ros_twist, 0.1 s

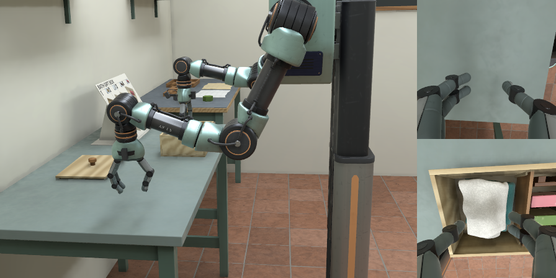R 480 -492 117, 0 0 -100, -1 -100 0, 70, tips 0 -44 145, 12 43 147, -12 43 146. L 512 197 85, -1 -17 -98, -100 -1 1, 50, tips 0 34 146, 12 -33 147, -12 -33 147. Base. Camera 110 1551 563, 13 -96 -24, -99 -13 -2

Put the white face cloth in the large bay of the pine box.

right_twist: {linear: {x: 0.002, y: -0.007, z: -0.019}, angular: {x: 0.13, y: 0.01, z: 0.00}}
right_gripper: {position: 0.066}
right_thumb: {thumb_x: 0.000, thumb_y: 0.022, thumb_z: 0.000}
right_index: {index_x: 0.000, index_y: -0.013, index_z: 0.000}
right_middle: {middle_x: 0.000, middle_y: -0.021, middle_z: 0.000}
left_twist: {linear: {x: 0.000, y: 0.000, z: 0.000}, angular: {x: 0.00, y: 0.00, z: 0.00}}
left_gripper: {position: 0.050}
left_thumb: {thumb_x: 0.000, thumb_y: 0.000, thumb_z: 0.000}
left_index: {index_x: 0.000, index_y: 0.000, index_z: 0.000}
left_middle: {middle_x: 0.000, middle_y: 0.000, middle_z: 0.000}
cmd_vel: {linear: {x: 0.000, y: 0.000}, angular: {z: 0.00}}
